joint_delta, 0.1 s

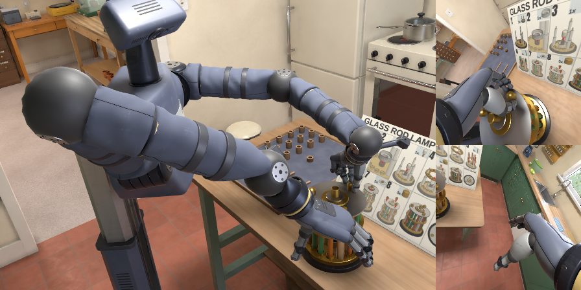R joints 7 136 -21 133 89 -22 48, 414 -372 340, 0 0 -100, 100 0 0, 96, tips 15 -12 123, 21 106 124, 4 106 125, -13 107 122, -28 104 102. L joints 86 -5 -99 57 -103 115 -24, 560 18 204, 0 0 -100, 11 -99 0, 29, tips 15 -24 124, 24 -69 125, 6 -69 125, -10 -40 66, -21 -39 60. Torso joints 776. Base. Camera 287 -917 892, -8 87 -49, 99 3 -11

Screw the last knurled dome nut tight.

R494497499501479503518500 L495477494433539507549499t500500500i500500500m500500500r500500500l500500500 T504 B500500500
